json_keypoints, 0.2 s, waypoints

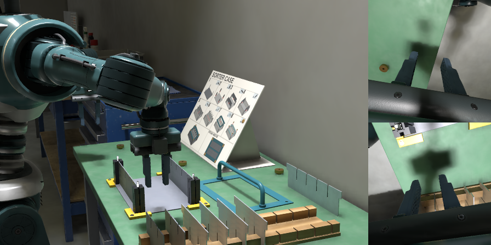R 267 -293 114, 0 0 -100, 99 -17 0, 32. L 297 279 145, 0 0 -100, -99 17 0, 40. Base. Camera -230 -1357 529, 46 86 -23, 88 -48 -3
{"right": {"points": [267.3, -293.3, 234.1, 241.5, -288.5, 114.2, 292.4, -297.1, 114.0]}, "left": {"points": [297.9, 279.2, 265.5, 267.9, 284.0, 145.6, 326.8, 274.1, 145.4]}, "base": [0.0, 0.0, 0.000]}

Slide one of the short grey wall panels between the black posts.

{"right": {"points": [244.5, -386.1, 235.1, 218.4, -381.3, 115.3, 269.3, -389.9, 115.0]}, "left": {"points": [296.9, 278.9, 265.4, 267.9, 283.6, 145.3, 326.9, 273.9, 145.5]}, "base": [0.0, 0.1, 0.000]}
